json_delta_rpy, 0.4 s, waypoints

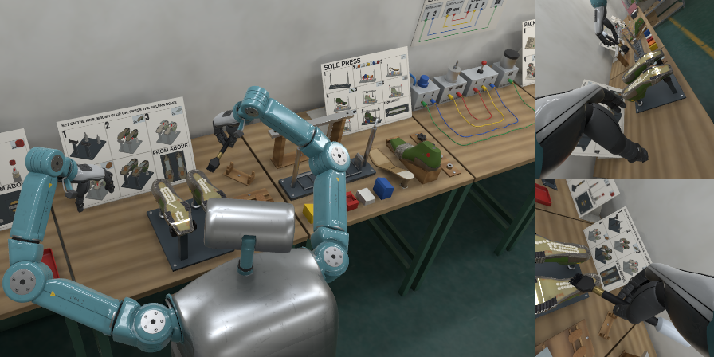R 573 -159 315, 0 -14 -99, 87 48 -7, 8, tips 15 34 124, 20 58 125, 4 56 126. L 515 260 292, 0 0 -100, -42 91 0, 85, tips 15 3 125, 21 -97 125, 4 -97 125. Base. Camera -572 400 1433, 60 -38 -70, -45 -89 9

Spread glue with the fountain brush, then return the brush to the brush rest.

{"right": {"position": {"x": 20.0, "y": -15.8, "z": -10.0}, "rotation": {"roll": 6.4, "pitch": 2.3, "yaw": -14.5}, "grip": 0.00, "thumb": {"thumb_x": 2.3, "thumb_y": 14.1, "thumb_z": -4.8}, "index": {"index_x": 0.3, "index_y": -11.6, "index_z": -4.4}, "middle": {"middle_x": 0.6, "middle_y": -4.5, "middle_z": -1.7}}, "left": {"position": {"x": -0.7, "y": -0.9, "z": 0.6}, "thumb": {"thumb_x": 0.0, "thumb_y": 0.9, "thumb_z": 0.0}, "index": {"index_x": 0.9, "index_y": -0.6, "index_z": 0.0}, "middle": {"middle_x": 0.1, "middle_y": -0.1, "middle_z": -0.1}}, "base": {"forward": 0.2, "left": -0.3, "turn_left": 0.0}}
